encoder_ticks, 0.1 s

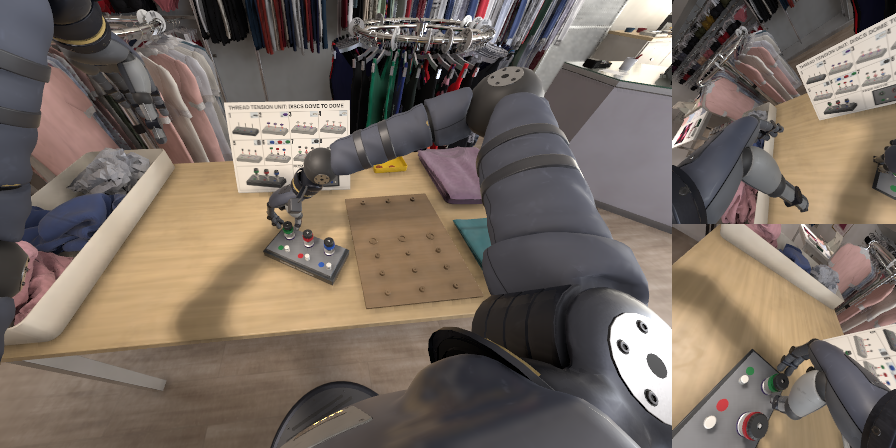R joints 111 40 -127 106 84 -30 25, 546 -115 88, 0 -1 -100, 71 71 -1, 33, tips 15 23 124, 23 71 125, 6 71 125, -10 40 66, -21 39 59. L joints 89 6 -41 78 39 -115 43, 609 48 377, 0 0 -100, -100 0 0, 96, tips 15 12 123, 21 -106 124, 4 -106 125, -13 -107 122, -28 -104 102. Torso joints 654. Base. Camera 120 -37 544, 59 -32 -74, -47 -88 0
3307,2507,608,3253,2998,1711,2334,33,15,23,124,23,71,125,6,71,125,-10,40,66,-21,39,59,3065,2119,1584,2941,2490,738,2534,96,15,12,123,21,-106,124,4,-106,125,-13,-107,122,-28,-104,102,654,0,0,2048

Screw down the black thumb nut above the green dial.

3234,2535,695,3198,3189,1677,1989,34,15,23,124,23,71,125,6,71,125,-10,40,66,-21,39,59,3061,2120,1584,2945,2489,738,2536,96,15,12,123,21,-106,124,4,-106,125,-13,-107,122,-28,-104,102,657,0,0,2048
